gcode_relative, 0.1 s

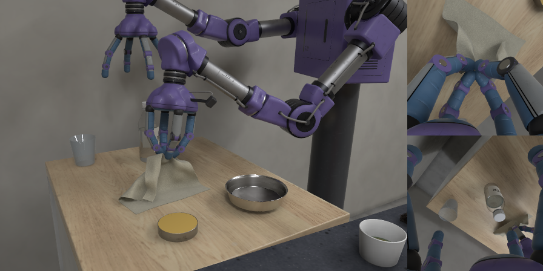R 737 0 275, 0 0 -100, -36 93 0, 195, tips 0 -110 179, 109 0 179, 0 109 179, -109 0 179. L 667 324 96, 14 20 -97, -22 96 17, 3, tips 0 11 178, 14 0 177, -1 -12 176, -12 -1 177. Camera 721 1176 401, -17 -94 -29, -99 17 0

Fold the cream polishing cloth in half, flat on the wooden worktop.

T2 G91 G1 X-7.1 Y6.3 Z-1.8 A-0.2 B0.1 C-2.1 S0.0
